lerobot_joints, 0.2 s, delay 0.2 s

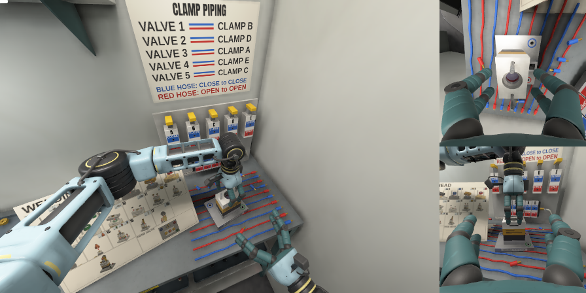R joints -38 37 -22 133 11 10 91, 357 -65 1011, 77 64 7, 64 -77 0, 112, tips 19 -66 131, 19 66 131, -19 66 131, -19 -66 131. L joints 78 20 -84 87 -101 91 107, 483 35 980, 0 0 -100, 76 64 0, 65, tips 18 41 131, 19 -41 131, -19 -41 131, -19 41 131. Torso joints 765. Base. Camera 138 13 1477, 77 12 -62, 16 -99 0
{"right_j1.pos": -37.8, "right_j2.pos": 37.0, "right_j3.pos": -22.5, "right_j4.pos": 133.2, "right_j5.pos": 10.7, "right_j6.pos": 10.4, "right_j7.pos": 91.3, "right_grip.pos": 100, "right_thumb_x.pos": 18.6, "right_thumb_y.pos": -65.9, "right_thumb_z.pos": 131.1, "right_index_x.pos": 18.6, "right_index_y.pos": 65.8, "right_index_z.pos": 131.2, "right_middle_x.pos": -18.6, "right_middle_y.pos": 65.8, "right_middle_z.pos": 131.2, "right_ring_x.pos": -18.6, "right_ring_y.pos": -65.8, "right_ring_z.pos": 131.2, "left_j1.pos": 78.4, "left_j2.pos": 20.1, "left_j3.pos": -84.5, "left_j4.pos": 87.1, "left_j5.pos": -101.3, "left_j6.pos": 90.7, "left_j7.pos": 106.5, "left_grip.pos": 58, "left_thumb_x.pos": 18.2, "left_thumb_y.pos": 40.5, "left_thumb_z.pos": 131.2, "left_index_x.pos": 18.6, "left_index_y.pos": -40.6, "left_index_z.pos": 130.8, "left_middle_x.pos": -18.6, "left_middle_y.pos": -40.7, "left_middle_z.pos": 130.9, "left_ring_x.pos": -18.6, "left_ring_y.pos": 40.7, "left_ring_z.pos": 130.9, "t1.pos": 764.7, "forward.pos": 0.0, "left.pos": 0.0, "turn_left.pos": 0.0}

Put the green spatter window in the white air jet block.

{"right_j1.pos": -37.8, "right_j2.pos": 37.0, "right_j3.pos": -22.5, "right_j4.pos": 133.2, "right_j5.pos": 10.6, "right_j6.pos": 10.4, "right_j7.pos": 91.3, "right_grip.pos": 100, "right_thumb_x.pos": 18.6, "right_thumb_y.pos": -65.8, "right_thumb_z.pos": 131.2, "right_index_x.pos": 18.6, "right_index_y.pos": 65.7, "right_index_z.pos": 131.2, "right_middle_x.pos": -18.6, "right_middle_y.pos": 65.7, "right_middle_z.pos": 131.2, "right_ring_x.pos": -18.6, "right_ring_y.pos": -65.7, "right_ring_z.pos": 131.2, "left_j1.pos": 82.8, "left_j2.pos": 23.5, "left_j3.pos": -80.6, "left_j4.pos": 93.8, "left_j5.pos": -96.5, "left_j6.pos": 96.8, "left_j7.pos": 109.4, "left_grip.pos": 45, "left_thumb_x.pos": 18.2, "left_thumb_y.pos": 33.4, "left_thumb_z.pos": 130.2, "left_index_x.pos": 18.6, "left_index_y.pos": -29.5, "left_index_z.pos": 129.8, "left_middle_x.pos": -18.6, "left_middle_y.pos": -29.6, "left_middle_z.pos": 129.9, "left_ring_x.pos": -18.6, "left_ring_y.pos": 29.6, "left_ring_z.pos": 129.9, "t1.pos": 764.6, "forward.pos": 0.0, "left.pos": 0.0, "turn_left.pos": 0.0}
